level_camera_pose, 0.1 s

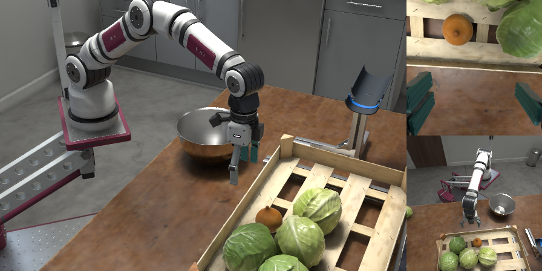R 96 756 1054, 1 100 -2, -41 -1 -91, 99. Camera 979, 0 53 85, 100 0 0
R524689514501600498459499409099

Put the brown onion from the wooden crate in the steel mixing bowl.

R534698514502600498455499410099
